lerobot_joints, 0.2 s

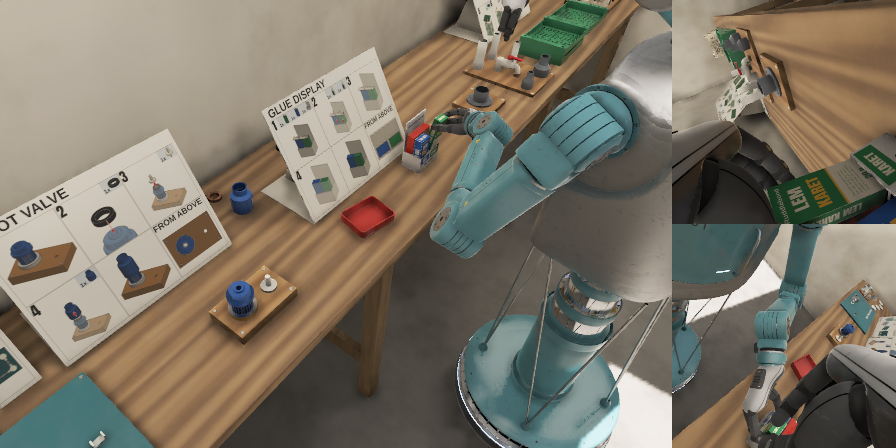R joints 110 29 -82 82 122 -89 -58, 481 -102 1112, 9 -13 -99, -41 90 -16, 4, tips 15 33 125, 16 60 126, 6 44 75. L joints 29 19 -54 114 -17 -57 -32, 522 37 885, 87 29 -40, -28 96 7, 35, tips 15 -21 124, 21 -70 125, 4 -71 124. Torso joints 287. Base. Camera -232 922 1628, 58 -41 -71, -58 -82 0
{"right_j1.pos": 110.1, "right_j2.pos": 29.5, "right_j3.pos": -82.5, "right_j4.pos": 81.8, "right_j5.pos": 122.1, "right_j6.pos": -89.0, "right_j7.pos": -58.3, "right_grip.pos": 4, "right_thumb_x.pos": 15.1, "right_thumb_y.pos": 33.2, "right_thumb_z.pos": 124.5, "right_index_x.pos": 15.5, "right_index_y.pos": 60.0, "right_index_z.pos": 125.6, "right_middle_x.pos": 6.3, "right_middle_y.pos": 43.6, "right_middle_z.pos": 74.6, "left_j1.pos": 28.7, "left_j2.pos": 18.5, "left_j3.pos": -54.3, "left_j4.pos": 114.2, "left_j5.pos": -16.7, "left_j6.pos": -56.5, "left_j7.pos": -31.8, "left_grip.pos": 36, "left_thumb_x.pos": 15.2, "left_thumb_y.pos": -20.9, "left_thumb_z.pos": 124.4, "left_index_x.pos": 21.2, "left_index_y.pos": -69.9, "left_index_z.pos": 125.3, "left_middle_x.pos": 3.6, "left_middle_y.pos": -71.0, "left_middle_z.pos": 124.3, "t1.pos": 287.5, "forward.pos": 0.0, "left.pos": 0.0, "turn_left.pos": 0.0}

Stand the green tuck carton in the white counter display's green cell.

{"right_j1.pos": 110.1, "right_j2.pos": 29.5, "right_j3.pos": -82.5, "right_j4.pos": 81.9, "right_j5.pos": 122.1, "right_j6.pos": -89.0, "right_j7.pos": -58.3, "right_grip.pos": 4, "right_thumb_x.pos": 15.0, "right_thumb_y.pos": 33.5, "right_thumb_z.pos": 124.5, "right_index_x.pos": 15.2, "right_index_y.pos": 60.0, "right_index_z.pos": 125.5, "right_middle_x.pos": 6.3, "right_middle_y.pos": 43.5, "right_middle_z.pos": 74.6, "left_j1.pos": 29.1, "left_j2.pos": 19.4, "left_j3.pos": -53.0, "left_j4.pos": 114.2, "left_j5.pos": -13.1, "left_j6.pos": -55.9, "left_j7.pos": -31.2, "left_grip.pos": 21, "left_thumb_x.pos": 16.6, "left_thumb_y.pos": -34.7, "left_thumb_z.pos": 121.8, "left_index_x.pos": 21.0, "left_index_y.pos": -60.7, "left_index_z.pos": 123.3, "left_middle_x.pos": 3.7, "left_middle_y.pos": -67.2, "left_middle_z.pos": 123.2, "t1.pos": 287.5, "forward.pos": 0.0, "left.pos": -0.1, "turn_left.pos": 0.0}
